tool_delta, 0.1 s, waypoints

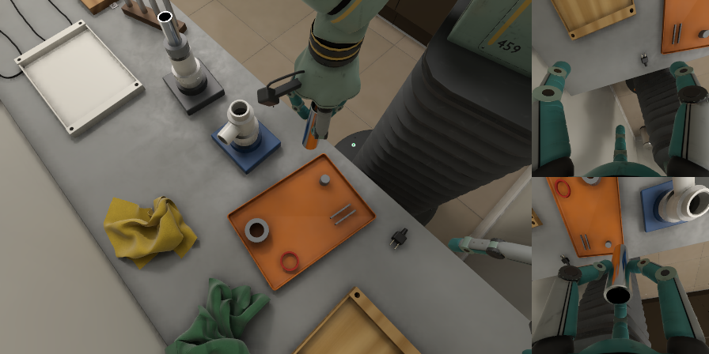R 74 412 256, 1 100 -1, 4 1 100, 26, tips 0 -22 146, 17 10 146, -18 11 146. L 314 391 -5, 0 100 0, -81 0 59, 142, tips 0 82 147, 71 -41 147, -71 -41 147. Base. Camera 1511, -3 94 34, 100 3 0

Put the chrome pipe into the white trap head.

R602555479501500497485t500514494i483490491m517488490 L500500500500500500500 B500500500
